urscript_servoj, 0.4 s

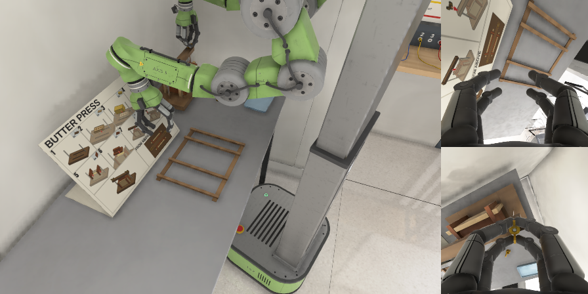R joints -6 33 40 23 140 118 -117, 648 -141 173, 0 0 -100, -12 -99 0, 0, tips 18 -7 145, 18 6 145, -18 7 145, -18 -6 145. L joints 20 -31 88 43 66 -157 83, 375 308 160, -27 -7 -96, -78 -57 26, 46, tips 18 30 146, 18 -31 147, -18 -31 146, -18 31 146. Torso joints 803. Base. Camera -200 742 819, 41 -54 -74, -79 -61 0
servoj([-0.0977, 0.5753, 0.6905, 0.4014, 2.4520, 2.0526, -2.0450]) # right
rq_move(255) # right
set_thumb([0.018, -0.007, 0.145]) # right
set_index([0.018, 0.006, 0.145]) # right
set_middle([-0.018, 0.007, 0.145]) # right
set_ring([-0.018, -0.006, 0.145]) # right
servoj([0.3422, -0.5343, 1.5340, 0.7497, 1.1591, -2.7381, 1.4519]) # left
rq_move(163) # left
set_thumb([0.018, 0.030, 0.146]) # left
set_index([0.018, -0.031, 0.147]) # left
set_middle([-0.018, -0.031, 0.146]) # left
set_ring([-0.018, 0.031, 0.146]) # left
set_torso([0.803])
set_base([0.000, 0.000, 0.0000])

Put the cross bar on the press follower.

servoj([-0.0991, 0.5852, 0.5823, 0.5424, 2.4119, 2.1130, -1.1767]) # right
rq_move(254) # right
set_thumb([0.018, 0.021, 0.127]) # right
set_index([0.019, -0.034, 0.111]) # right
set_middle([-0.017, -0.033, 0.115]) # right
set_ring([-0.018, 0.034, 0.115]) # right
servoj([0.3415, -0.5311, 1.5334, 0.7465, 1.1594, -2.7384, 1.4529]) # left
set_thumb([0.018, 0.031, 0.146]) # left
set_index([0.018, -0.032, 0.146]) # left
